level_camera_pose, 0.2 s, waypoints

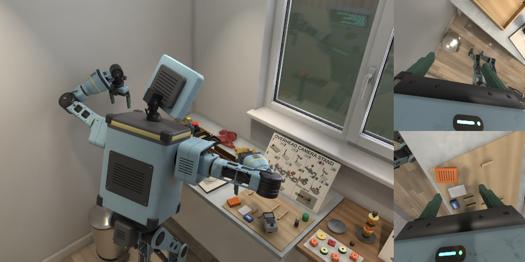R 247 1247 1326, 0 100 0, 83 0 56, 88. L -456 964 1759, -1 100 1, 88 1 -47, 110. Base. Camera 1370, 0 55 83, 100 0 0
R562812581500600500583500556088 L386741690499600501588501453110 B500500500

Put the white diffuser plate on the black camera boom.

R563826570500600500582500557089 L386741690500600500588500452110 B499500500
